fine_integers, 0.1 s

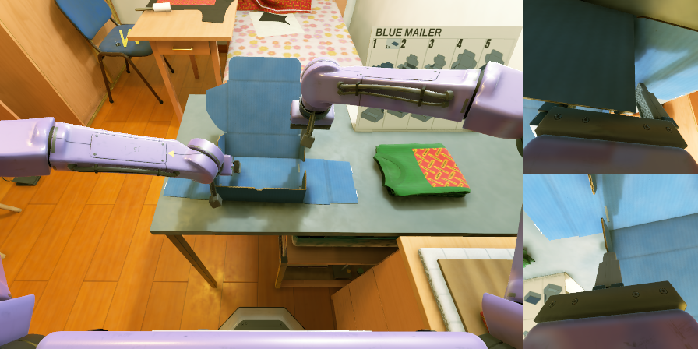R 582 -117 101, 28 -1 -96, 5 100 0, 0. L 531 118 20, 55 -2 -83, 3 100 0, 91. Base. Head 0 55. Camera 117 -1 572, 58 0 -82, 0 -100 0
58194,-11703,10094,678,28579,-34,0,53087,11839,2028,406,25569,-146,9074,0,0,0,14,9594

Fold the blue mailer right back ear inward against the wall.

55582,-11248,8709,656,28220,-155,0,53254,12100,566,176,25614,-54,9080,5,0,6,19,9592
